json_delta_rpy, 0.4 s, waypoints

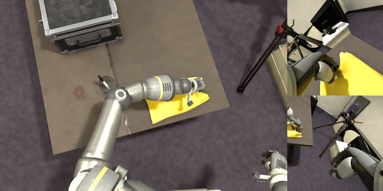R 630 -306 253, 0 0 -100, 100 0 0, 11, tips 12 28 105, 20 51 105, 5 51 105, -8 34 55, -18 33 50. L 815 25 20, 0 -1 -100, -77 63 -1, 2, tips 14 -34 103, 20 -49 105, 6 -48 104, -9 -36 47, -18 -35 43. Camera 451 114 1181, 17 11 -98, 50 -87 -1

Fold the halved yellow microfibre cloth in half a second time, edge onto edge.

{"right": {"position": {"x": 0.4, "y": -0.3, "z": 0.6}, "rotation": {"roll": -0.1, "pitch": 0.0, "yaw": 0.1}, "thumb": {"thumb_x": 0.0, "thumb_y": -0.2, "thumb_z": 0.0}, "index": {"index_x": 0.0, "index_y": 0.2, "index_z": 0.0}, "middle": {"middle_x": 0.0, "middle_y": 0.1, "middle_z": 0.0}, "ring": {"ring_x": -0.1, "ring_y": 0.3, "ring_z": -0.8}, "little": {"little_x": 0.2, "little_y": -0.5, "little_z": 0.1}}, "left": {"position": {"x": -42.2, "y": 33.0, "z": 60.0}, "rotation": {"roll": -3.2, "pitch": -3.6, "yaw": 0.1}, "grip": 0.00, "thumb": {"thumb_x": 2.4, "thumb_y": -23.1, "thumb_z": -12.1}, "index": {"index_x": -2.7, "index_y": 14.4, "index_z": -6.1}, "middle": {"middle_x": -1.9, "middle_y": 11.1, "middle_z": -5.8}, "ring": {"ring_x": -0.2, "ring_y": -0.2, "ring_z": -0.4}, "little": {"little_x": 0.6, "little_y": 0.8, "little_z": 0.6}}}
